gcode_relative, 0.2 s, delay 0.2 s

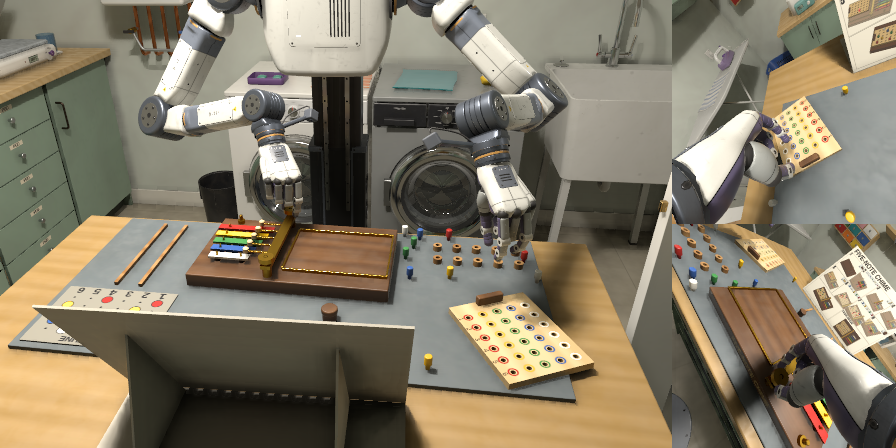R 346 -55 935, 1 0 -100, 88 48 0, 11, tips 9 30 125, 21 66 126, 6 45 69, -10 42 61, -22 41 56. L 561 342 988, -1 0 -100, -91 -41 1, 12, tips 11 -26 124, 21 -72 125, 6 -34 78, -12 -67 121, -18 -33 68. Base. Camera 1418 181 1490, -87 -11 -48, -12 99 -2

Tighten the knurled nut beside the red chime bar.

T1 G91 G1 X0.0 Y0.0 Z0.0 A0.0 B0.0 C0.0 S12.2
T1 M100 (thumb) -1.6 -13.1 2.9
T1 M100 (index) -1.7 13.3 2.7
T2 G91 G1 X0.0 Y0.0 Z0.0 A0.0 B0.0 C0.0 S11.6
